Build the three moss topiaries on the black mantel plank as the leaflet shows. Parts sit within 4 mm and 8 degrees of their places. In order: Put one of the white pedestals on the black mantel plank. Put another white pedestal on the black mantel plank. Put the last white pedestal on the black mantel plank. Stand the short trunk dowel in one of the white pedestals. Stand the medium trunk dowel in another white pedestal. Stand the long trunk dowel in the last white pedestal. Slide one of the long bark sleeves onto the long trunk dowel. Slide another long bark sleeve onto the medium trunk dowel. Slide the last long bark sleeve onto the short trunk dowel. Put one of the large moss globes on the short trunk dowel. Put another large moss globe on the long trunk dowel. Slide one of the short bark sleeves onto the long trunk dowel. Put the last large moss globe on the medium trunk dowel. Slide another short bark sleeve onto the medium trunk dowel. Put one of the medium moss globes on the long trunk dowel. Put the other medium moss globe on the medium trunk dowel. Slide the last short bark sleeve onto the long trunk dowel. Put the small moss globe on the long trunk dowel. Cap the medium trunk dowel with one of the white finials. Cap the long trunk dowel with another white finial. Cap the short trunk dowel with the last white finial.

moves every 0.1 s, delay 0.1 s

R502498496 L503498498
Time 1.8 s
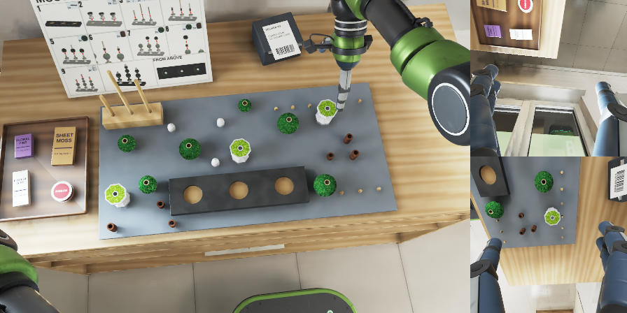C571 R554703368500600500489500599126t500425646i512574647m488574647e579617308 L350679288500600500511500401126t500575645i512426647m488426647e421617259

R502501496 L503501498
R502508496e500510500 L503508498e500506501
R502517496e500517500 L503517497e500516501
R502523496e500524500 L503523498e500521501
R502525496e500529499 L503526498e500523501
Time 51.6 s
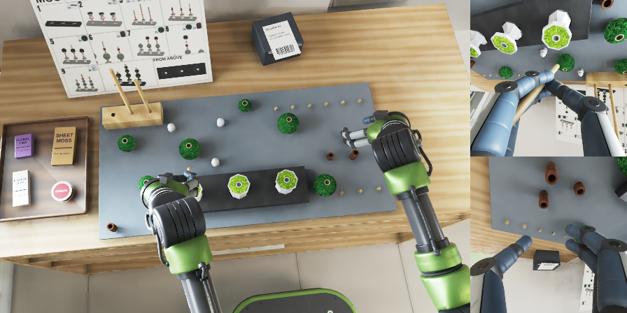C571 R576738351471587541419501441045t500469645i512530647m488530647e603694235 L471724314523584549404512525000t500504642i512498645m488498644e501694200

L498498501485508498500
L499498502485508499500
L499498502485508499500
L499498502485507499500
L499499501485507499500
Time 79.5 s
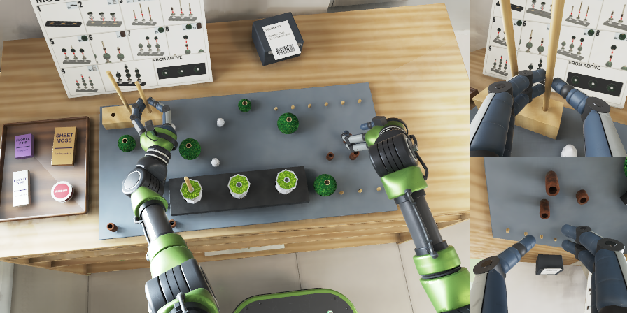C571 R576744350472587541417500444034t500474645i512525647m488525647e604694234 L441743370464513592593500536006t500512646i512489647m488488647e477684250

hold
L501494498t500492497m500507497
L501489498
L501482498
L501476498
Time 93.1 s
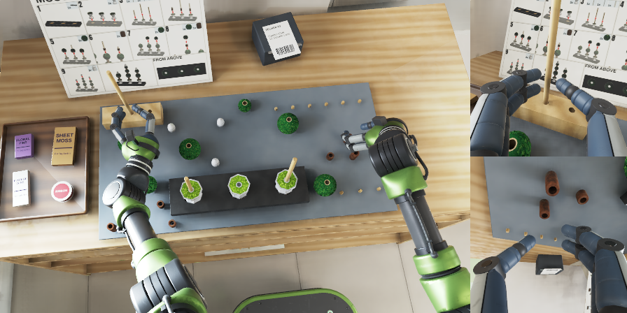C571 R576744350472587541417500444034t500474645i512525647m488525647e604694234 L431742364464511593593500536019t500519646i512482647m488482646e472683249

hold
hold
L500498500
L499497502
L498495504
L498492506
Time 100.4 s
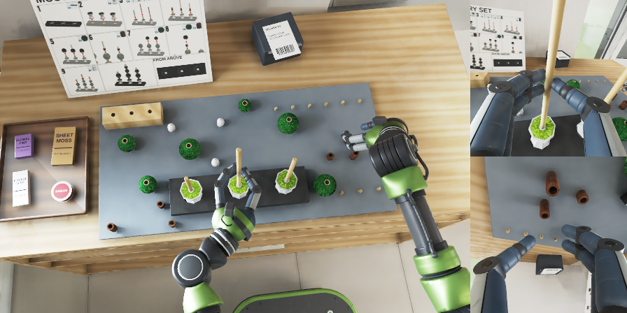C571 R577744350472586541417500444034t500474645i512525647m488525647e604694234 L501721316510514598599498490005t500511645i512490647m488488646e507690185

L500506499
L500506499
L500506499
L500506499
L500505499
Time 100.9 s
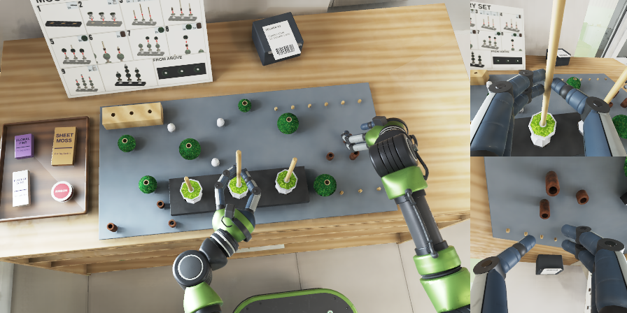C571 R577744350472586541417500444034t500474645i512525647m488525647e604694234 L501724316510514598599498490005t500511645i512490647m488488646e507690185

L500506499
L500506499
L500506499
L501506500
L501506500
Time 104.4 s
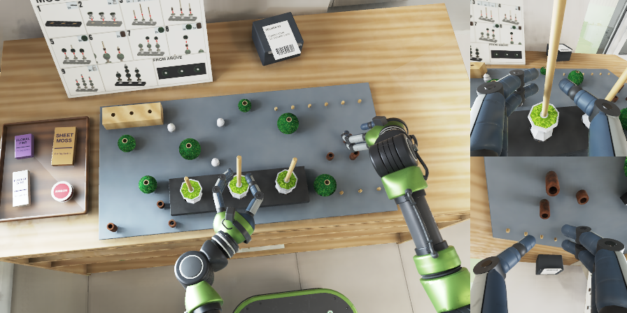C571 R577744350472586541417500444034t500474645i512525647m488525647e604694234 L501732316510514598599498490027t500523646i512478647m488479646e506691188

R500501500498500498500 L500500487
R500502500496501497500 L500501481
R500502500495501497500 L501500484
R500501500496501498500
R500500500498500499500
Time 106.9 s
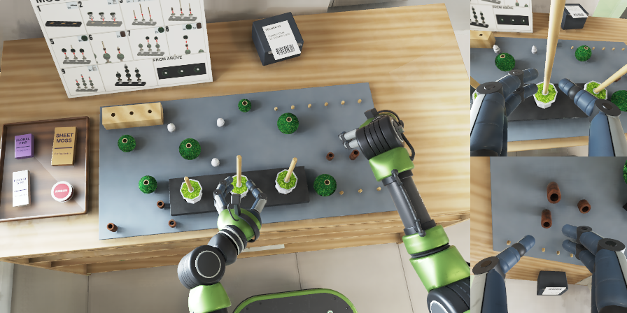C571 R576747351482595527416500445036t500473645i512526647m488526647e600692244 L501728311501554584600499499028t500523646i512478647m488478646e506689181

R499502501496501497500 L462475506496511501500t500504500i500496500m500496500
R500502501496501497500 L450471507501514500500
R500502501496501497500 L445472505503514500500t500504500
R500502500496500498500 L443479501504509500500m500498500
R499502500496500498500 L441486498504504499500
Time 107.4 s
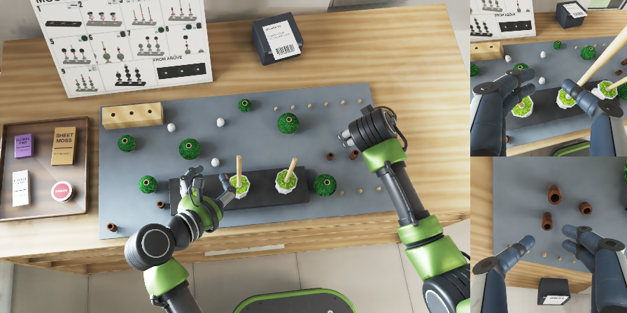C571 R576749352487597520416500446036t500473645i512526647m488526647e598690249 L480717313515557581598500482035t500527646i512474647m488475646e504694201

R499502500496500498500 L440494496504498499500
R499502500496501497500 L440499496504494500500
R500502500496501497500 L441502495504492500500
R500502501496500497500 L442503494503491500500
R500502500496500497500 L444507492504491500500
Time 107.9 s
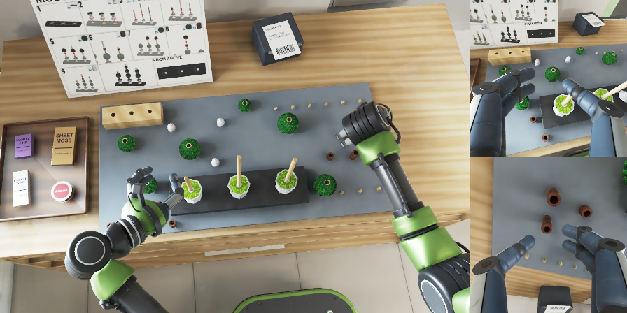C571 R576750352491598515415500447036t500473645i512526647m488526647e596689253 L455716312510553584599500488036t500527646i512474647m488474646e498694210

R500502500496500498500 L447514489505490500500
R500502501496501498500 L453524484506489500500
R501502501496501498500 L459534480507489500500
R501503500496500497500 L465541476507489501500
R500502501496500497500 L470546474507489501500
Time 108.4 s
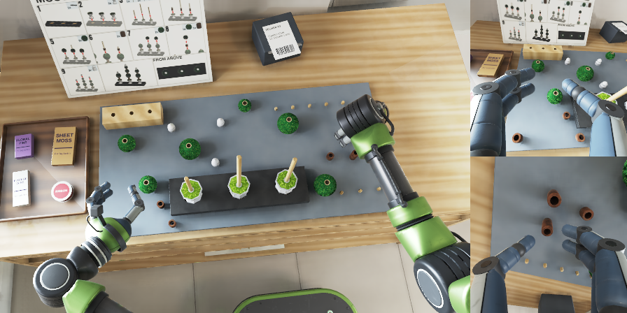C571 R576751353495600508415500447036t500473645i512526647m488526647e594687258 L433726306497545589600500503036t500527646i512474647m488474646e492694214

R500502501496500497500 L475548473507489501500
R500502501496501498500 L479549473507490501500
R500502500496501498500 L485545473505492501500
R500502500497501498500 L492538475503494501500
R500501500498500498500 L498528479
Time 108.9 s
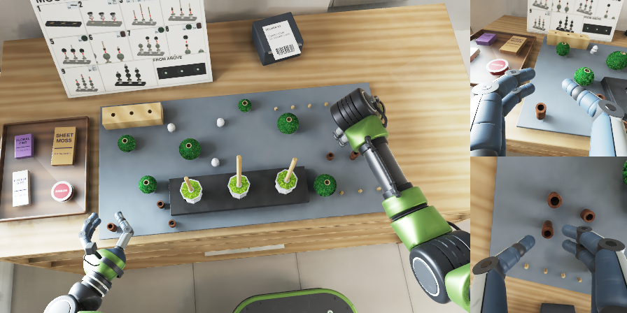C571 R575753353499600501415500448036t500473645i512526647m488526647e592684263 L421749293483534592598500518036t500527646i512474647m488474646e489694214

R501500500498500499500 L501519484
L502510491
hold
hold
hold
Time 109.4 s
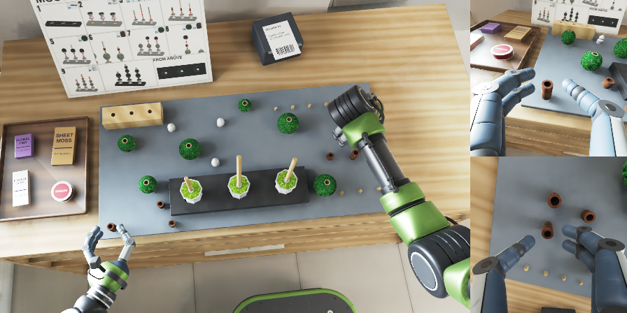C571 R575753353500600499415500448036t500473645i512526647m488526647e591683265 L422754289482534592598500519036t500527646i512474647m488474646e488694213

hold
hold
hold
L501498499
R501500499
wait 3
R501501499 L501501500
R501503499 L501504501
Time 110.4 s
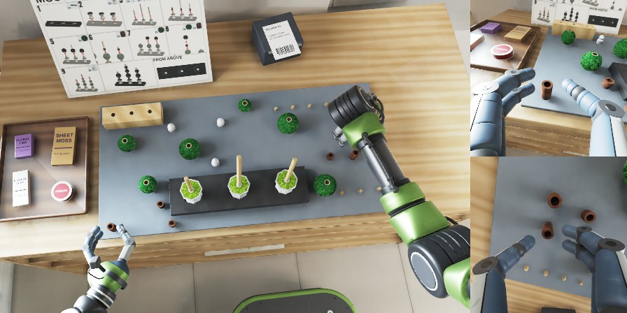C571 R575753353500600500415500448036t500473645i512526647m488526647e591683264 L422754289482534592598500519036t500527646i512474647m488474646e488694213

R502506500 L500507503
R502508500 L499510503
R502510500 L499511504
R502510500 L499510503
R502509500 L500509503
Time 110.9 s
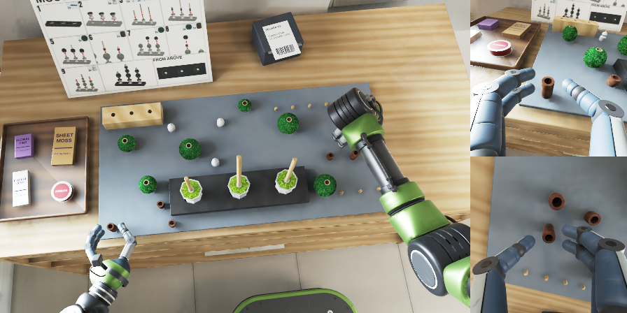C571 R576757353500600499415500448036t500473645i512526647m488526647e591683265 L421758290482534592598500519036t500527646i512474647m488474646e485694214

R502508500 L500507502
R502506499 L500505502
R502504500 L501504501
hold
hold
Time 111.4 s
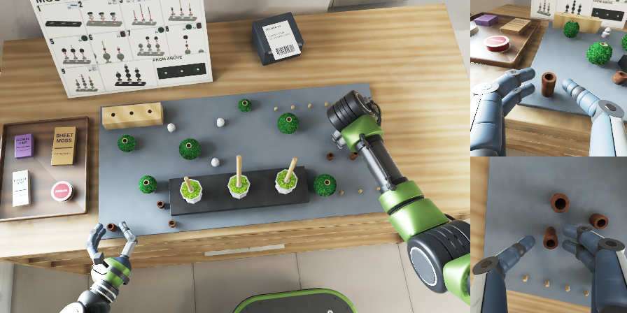C571 R576760354500600499415500448036t500473645i512526647m488526647e591682267 L421762292482534592598500519036t500527646i512474647m488474646e482693216

R501499499
Rt500505500i500494500m500495500 Lt500495500i500506500m500505500
hold
Rt500505500m500495500 Lt500495500i500506500
Rt500505500i500494500m500495500 Lt500495500i500506500m500505500
Rt500505500i500494500m500495500 Lt500495500i500506500m500505500
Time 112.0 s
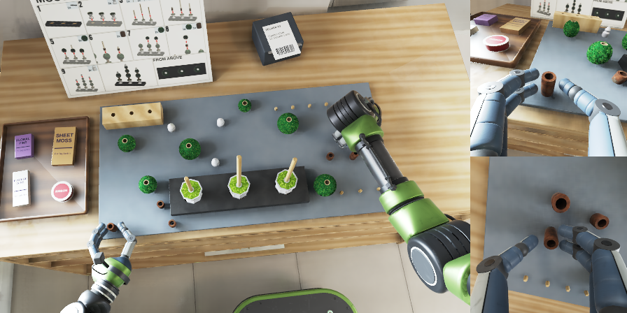C571 R576760354500600500415500448026t500478645i512521647m488521647e591682266 L421762292482534592598500519026t500522646i512480647m488479646e482693216

Rt500505500i500494500m500495500 Lt500495500i500506500
Rt500505500i500494500m500495500 Lt500495500i500506500m500505500
Rt500505500i500494500m500495500 Lt500495500i500506500m500505500
Rt500505500i500494500m500495500 Lt500499500i500502499m500505500
Rt500501500i500494500m500494500 Lt500497498i500504498m500501499
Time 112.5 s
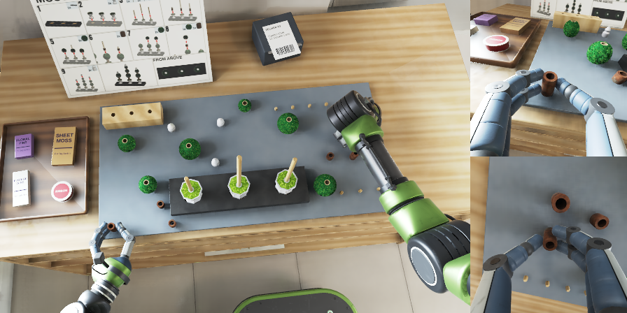C571 R576760354500600500415500448012t500484646i512513647m488515647e591682266 L421762292482534592598500519015t500517646i512486648m488484647e482693216

Rt500502499i500497499m500498499 Lt500493497i500506497m500503498
Rt500505497i500496497m500497498 Lt500490496i500507497m500504498
Rt500510496i500494496m500496497 Lt500491497i500506498m500505498
Rt500509497i500494497m500495498 Lt500492497
Rt500507498
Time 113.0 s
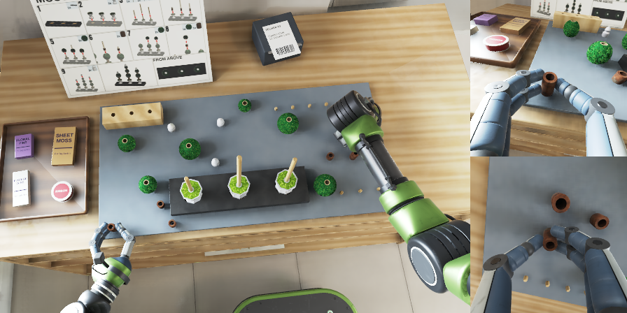C571 R576760354500600499415500448009t500486645i512511646m488513646e591682266 L421762292482534592598500519014t500516645i512486647m488484646e482693216

hold
Rm500494498
hold
hold
R501497499 L500496499
R501494499 L500492499
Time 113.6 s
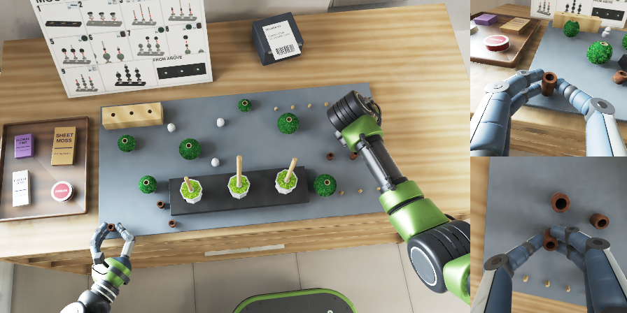C571 R576760354500600500415500448009t500486645i512511646m488513646e591682266 L421762292482534592598500519014t500516645i512486647m488484646e482693216

R501491499 L501488499
R501489498 L502484500
R501488498 L503481501
R500487498 L503476503501501500500
R497482497500498500500 L506465509500503500500
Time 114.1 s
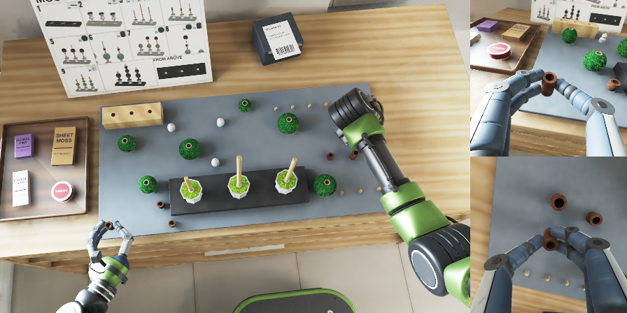C571 R576755353500600500415500448009t500486645i512511646m488513646e591683265 L421754292482534592598500519014t500516645i512486647m488484646e486694214

R493477494500495501500 L510454516499506499500
R489470489500491501500 L512447522499508499500
R486466485500488501500 L513445524499509499500
R483463483500487501500 L513445525499509499500
R481462482500486501500 L514446525499508499500
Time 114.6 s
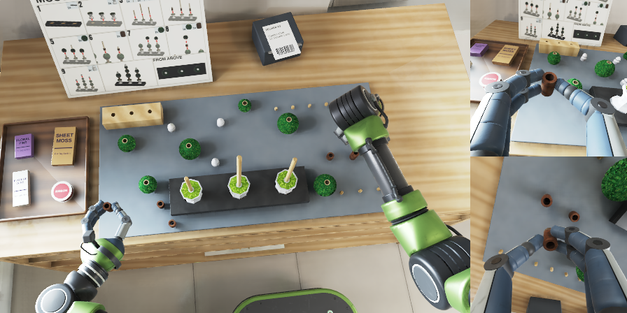C571 R572743350499600500421500438009t500486645i512511646m488513646e592686260 L426734301492537593600499509014t500516645i512486647m488484646e490694214

R480461482500486501500 L519447523499508499500
R480461482499486501500 L525449521499509499500
R481461483499486501500 L533452517499509499500
R481461483499485501500 L540457515500509499500
R481461483499486501500 L547464511500509500500
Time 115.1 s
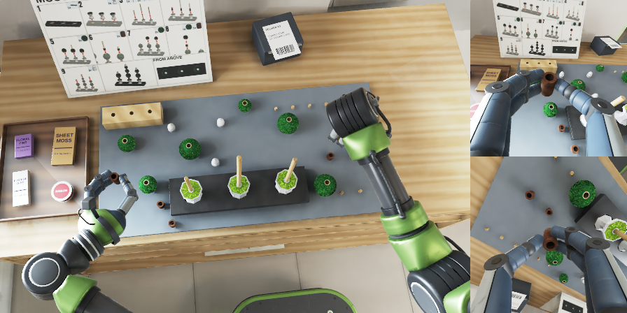C571 R561724341498600499439498421009t500486645i512511646m488513646e591688253 L438710311506540592600497495013t500516645i512486647m488484646e491694215

R481460484499486501500 L551468509501509500500
R480460484499486501500 L553472507501508500500
R479461483499486501500 L554473506501508500500
R478463481499485501500 L554474504500508500500
R477466480500485501500 L553473503501508500500
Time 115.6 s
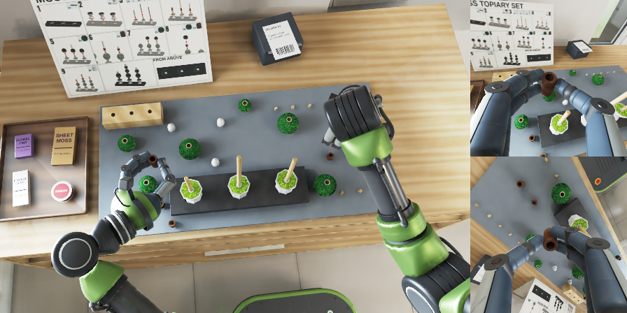C571 R552706333497600498458497409009t500486645i512511646m488513646e588687253 L462697315517540590598498483013t500516645i512486647m488484646e497694211

R478474482500487501500 L553474503501508499500
R479483484499490500500 L553476503501508499500
R480492485499491500500 L551482501500507500500t500494498i500507497m500506498
R480497485500492500500 L546488500500506500500
R479500485500493501500 L540496497
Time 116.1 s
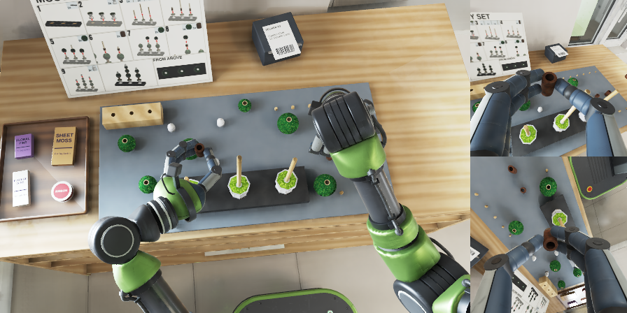C571 R542699326498600497475497403009t500486645i512511646m488513646e584687252 L486687317526540588596498472013t500516645i512487647m488484646e501694206

R478501486500493501500 L535500495501503500500
R480502488500494501500 L531503495501503500500
R483502490500495500500 L526504496
R487502493500496500500 L519504497
R491501495 L514502498500501500500
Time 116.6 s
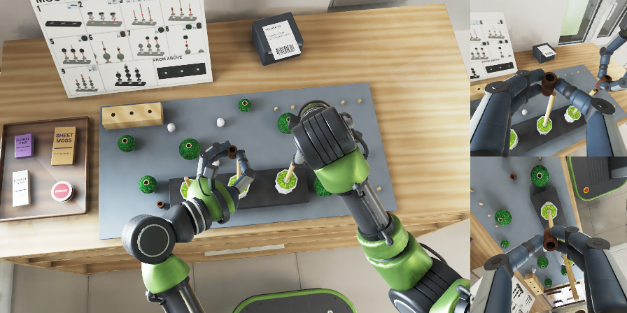C571 R533700321498600497483497402009t500486645i512511646m488513646e582687251 L498689316529539587595498469013t500516645i512487646m488484646e503694200

R496500496
R499500498500499501500
hold
hold
R501499499
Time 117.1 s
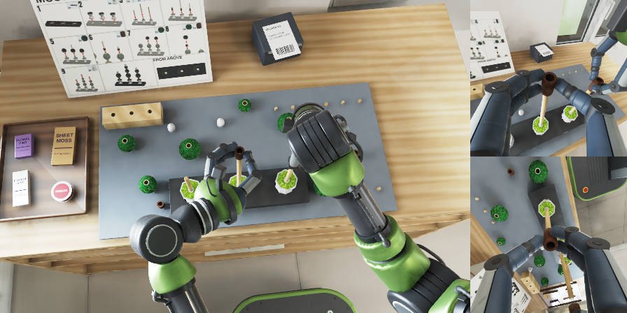C571 R531700321497600497485496401009t500486645i512511646m488513646e581687250 L501689316530539587595498468013t500516645i512487646m488484646e503693199

L501500499
R501501499500500499500 L501502500498500499500
R501503500 L501503500496500499500
R501504500 L501503500496500500500
R501504500 L501503500
R501503499 L501503500
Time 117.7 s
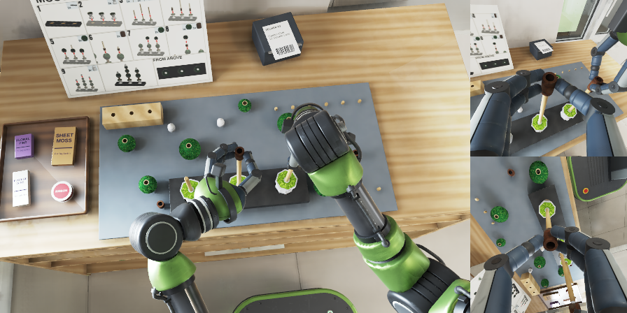C571 R531701321498600497485496401009t500486645i512511646m488513646e581687250 L501690316530543585595496469013t500516645i512487646m488484646e503694200

R501502499 L501502499
R500502499 L501502499
R500503499 L501503499
R500505499 L501504499
R501506499 L501505499
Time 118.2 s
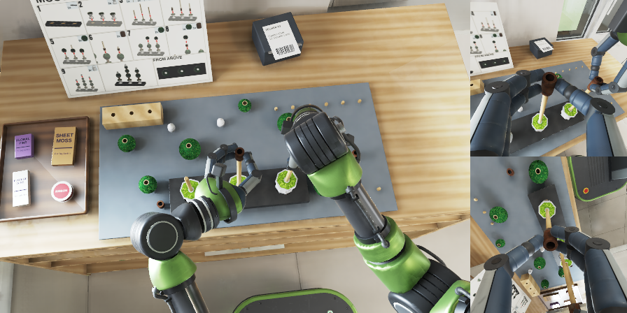C571 R531703321498600497485496401009t500486645i512511646m488513646e582687250 L501692316530543585595496469013t500516645i512487646m488484646e503694199

R501506499 L501506499
R501505499 L501506499
R501503499
hold
hold
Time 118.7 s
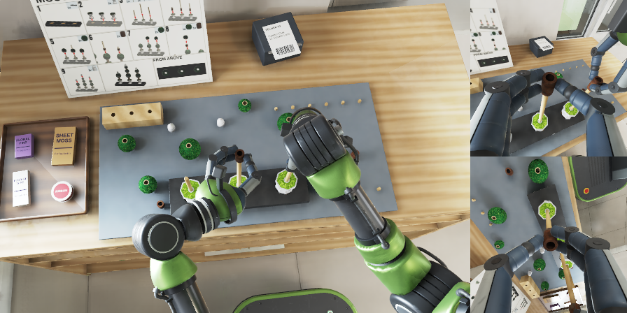C571 R531705321498600497485496401009t500486645i512511646m488513646e583687249 L501694316530543585595496469013t500516645i512487646m488484646e503693199

hold
R501502499 L501505499i500506498m500507497
R501506499i500495499 L501511498
R501509499 L501518498
R501511499 L501522498
R501512499 L501526499
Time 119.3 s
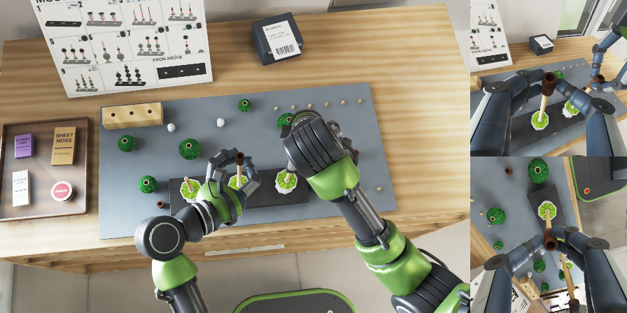C571 R531708321498600497485496401009t500486645i512511647m488513646e583688248 L501699316530543585595496469013t500516645i512487646m488485646e504693198

R501512499 L501526500
R501513499 L501527499
R501513499 L501527499
R501513499 L501527499
R501513499 L500527499
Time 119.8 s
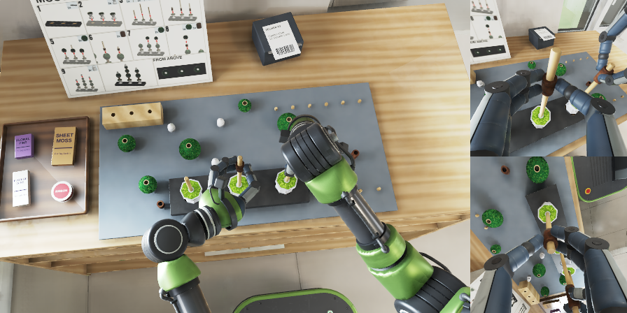C571 R531715321498600497485496401009t500486645i512511647m488513646e585689246 L501713316530543585595496468013t500516645i512487646m488485646e504693196

R501513499 L500527499
R501513499 L501527500
R501513499 L501527500
R501513499 L500527500
R501512499 L501527500
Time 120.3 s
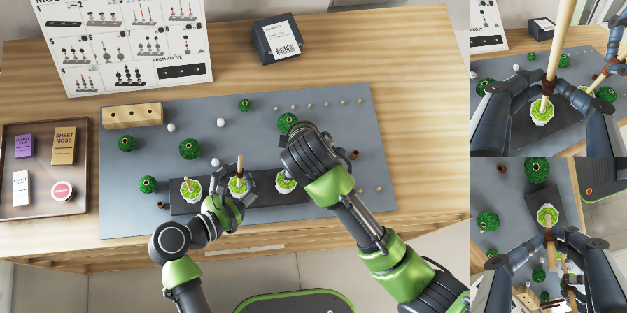C571 R531720321498600497485496401009t500486645i512511647m488513646e586689245 L501724316530543585595496468013t500516645i512487646m488485646e504693196

R502513499 L501527500
R502513499 L502527500
R501512499 L502526499
R501510499 L502523499
R500509499 L501520499
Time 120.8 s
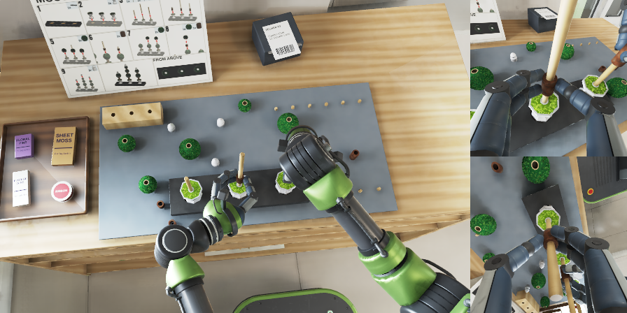C571 R532726321498600497485496401009t500486645i512511647m488513646e587690244 L501737317530543585595496468013t500516645i512487646m488485646e503693198

R500507499 L500515499
R500505499 L500510499
L500505499
R501501499 L501502499
hold
